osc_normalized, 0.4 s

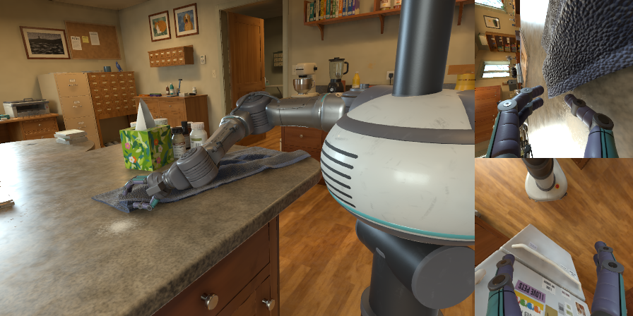R 270 55 1099, 0 0 -100, 0 100 0, 83, tips 0 -50 96, 8 49 97, -8 49 97. L -443 261 953, -84 32 -43, 40 -15 -90, 22, tips 0 17 96, 8 -16 97, -8 -16 97. Camera -282 -329 1197, 11 95 -28, 99 -13 -5

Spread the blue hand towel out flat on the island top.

[0.000, 0.000, 0.000, 0.000, 0.000, 0.000, -1.00, 0.000, 0.000, 0.000, 0.000, 0.000, 0.000, 0.000, 0.000, 0.000, -0.091, 0.041, -0.007, -0.004, 0.011, 0.000, 0.45, 0.000, 0.000, 0.000, 0.000, 0.000, 0.000, 0.000, 0.000, 0.000]
